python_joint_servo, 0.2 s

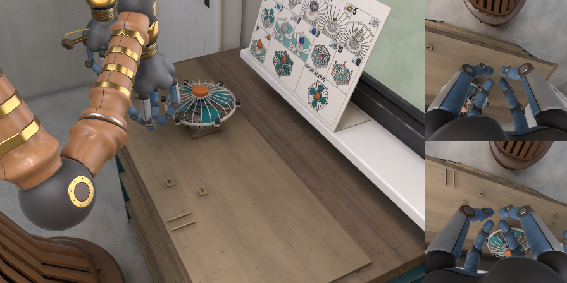R joints 64 27 -106 123 28 -112 -7, 448 -83 188, 1 0 -100, 46 89 1, 24, tips 0 -22 179, 22 0 179, 0 21 179, -22 0 179. L joints 40 82 -130 129 -124 66 -109, 415 130 190, 0 0 -100, -87 49 0, 24, tips 0 22 179, 22 0 179, -1 -22 179, -22 0 179. Torso joints 573. Base. Camera 230 -881 819, 33 68 -65, 90 -43 0
right.servo_j([1.118, 0.477, -1.853, 2.152, 0.482, -1.952, -0.130])
right.gripper.move(0.024)
right.move_thumb(0.000, -0.022, 0.179)
right.move_index(0.022, 0.000, 0.179)
right.move_middle(0.000, 0.021, 0.179)
right.move_ring(-0.022, 0.000, 0.179)
left.servo_j([0.694, 1.434, -2.269, 2.254, -2.166, 1.153, -1.910])
left.gripper.move(0.024)
left.move_thumb(0.000, 0.022, 0.179)
left.move_index(0.022, 0.000, 0.179)
left.move_middle(-0.001, -0.022, 0.179)
left.move_ring(-0.022, 0.000, 0.179)
torso.move(0.573)
base.move(0.000, 0.000, 0.000)

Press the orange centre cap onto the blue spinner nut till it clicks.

right.servo_j([1.115, 0.482, -1.852, 2.151, 0.498, -1.956, -0.124])
right.move_ring(-0.021, 0.000, 0.179)
